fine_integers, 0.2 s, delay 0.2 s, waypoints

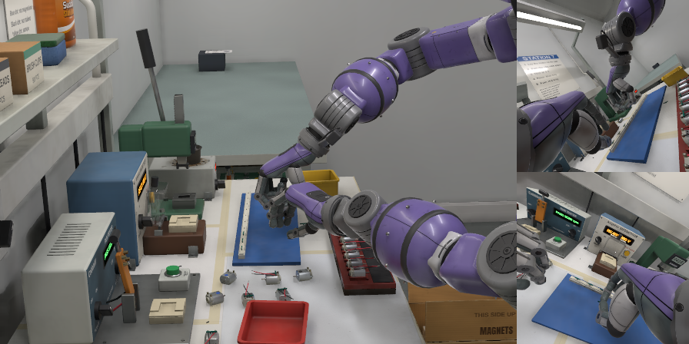R 543 -181 66, 5 13 -99, 100 -8 4, 0, tips 18 40 106, 20 52 108, 6 44 68, -10 42 60. L 519 -58 84, 48 -48 -73, -47 57 -68, 10, tips 15 -34 124, 21 -59 126, 4 -59 125, -12 -60 122. Base. Camera 492 1248 570, 6 -96 -28, -100 -5 -3
54285,-18110,6649,-22566,-20911,-1929,0,1790,3979,10638,1972,5210,10780,637,4419,6774,-987,4180,5995,51930,-5786,8394,-9323,25038,-9530,1001,1465,-3422,12430,2106,-5922,12562,406,-5923,12541,-1249,-6009,12178,0,0,0

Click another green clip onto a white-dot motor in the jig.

49993,-15251,6549,-22596,-20860,-1806,79,1820,4208,10530,1998,4992,10662,637,4422,6768,-984,4053,6111,51943,-5861,8375,-9352,25036,-9502,1033,1474,-3395,12437,2103,-5942,12578,408,-5937,12548,-1251,-6006,12180,-9,3,1
